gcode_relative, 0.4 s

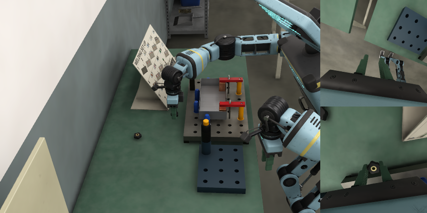R 653 -139 61, 0 0 -100, -17 -98 0, 32. L 391 399 236, 1 0 -100, 0 -100 0, 31. Base. Camera 726 1316 1165, -1 -81 -59, -100 6 -7

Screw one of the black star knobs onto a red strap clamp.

T1 G91 G1 X-53.3 Y10.4 Z63.1 A-0.2 B0.0 C6.8 S21.5
